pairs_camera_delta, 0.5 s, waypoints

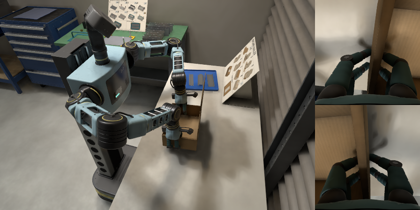R 88 195 1008, 15 75 64, -29 65 -70, 3, tips 18 -11 127, 19 9 128, -19 11 127, -19 -9 127. L 145 31 1196, 16 74 65, -16 67 -73, 3, tips 18 22 129, 19 3 128, -19 0 128, -19 19 129. Base. Camera 1687, -6 -74 -67

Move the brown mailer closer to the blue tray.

R: position x=-2 y=-1 z=-1 rotation rx=+0.1 ry=+0.2 rz=-0.2 grip=-3 thumb thumb_x=+0 thumb_y=+14 thumb_z=-7 index index_x=+0 index_y=-25 index_z=-17 middle middle_x=+0 middle_y=-27 middle_z=-17 ring ring_x=+0 ring_y=+26 ring_z=-16 | L: position x=-1 y=-1 z=+0 rotation rx=+0.3 ry=-0.2 rz=-0.1 grip=-3 thumb thumb_x=+0 thumb_y=-20 thumb_z=-8 index index_x=+0 index_y=+27 index_z=-23 middle middle_x=+0 middle_y=+30 middle_z=-24 ring ring_x=+0 ring_y=-30 ring_z=-15 | base forward=+36 left=+28 turn_left=+0.8
